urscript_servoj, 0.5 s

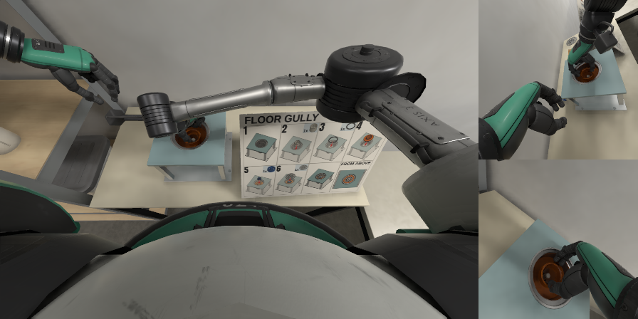R joints 79 -1 -97 98 -141 93 -78, 376 155 159, 0 0 -100, 100 0 0, 41, tips 15 22 124, 25 78 126, 7 77 127, -10 40 66, -21 39 60. L joints 14 51 16 110 86 -100 -41, 401 342 274, 0 0 -100, -49 87 0, 18, tips 15 -30 125, 24 -63 125, 7 -63 126, -10 -40 66, -22 -39 59. Torso joints 336. Base. Head 0 62. Camera 83 1 572, 43 0 -90, 0 -100 0
servoj([1.3805, -0.0227, -1.6973, 1.7189, -2.4560, 1.6265, -1.3622]) # right
rq_move(147) # right
set_thumb([0.015, 0.022, 0.124]) # right
set_index([0.025, 0.078, 0.126]) # right
set_middle([0.007, 0.077, 0.127]) # right
set_ring([-0.010, 0.040, 0.066]) # right
set_little([-0.021, 0.039, 0.060]) # right
servoj([0.2395, 0.8894, 0.2729, 1.9273, 1.5000, -1.7384, -0.7124]) # left
rq_move(206) # left
set_thumb([0.015, -0.030, 0.125]) # left
set_index([0.024, -0.063, 0.125]) # left
set_middle([0.007, -0.063, 0.126]) # left
set_ring([-0.010, -0.040, 0.066]) # left
set_little([-0.022, -0.039, 0.059]) # left
set_torso([0.336])
set_base([0.000, 0.000, 0.0000])
set_head([0.0004, 1.0805])

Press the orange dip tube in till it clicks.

servoj([1.3891, -0.0190, -1.6574, 1.7315, -2.4389, 1.6553, -1.3859]) # right
rq_move(161) # right
set_index([0.023, 0.073, 0.125]) # right
set_middle([0.006, 0.072, 0.125]) # right
set_ring([-0.010, 0.040, 0.065]) # right
set_little([-0.021, 0.039, 0.059]) # right
servoj([0.2366, 0.8880, 0.2722, 1.9273, 1.4976, -1.7364, -0.7143]) # left
rq_move(207) # left
set_index([0.024, -0.064, 0.125]) # left
set_little([-0.021, -0.039, 0.059]) # left
set_torso([0.337])
set_base([0.000, 0.000, -0.0003])
set_head([0.0006, 1.0786])
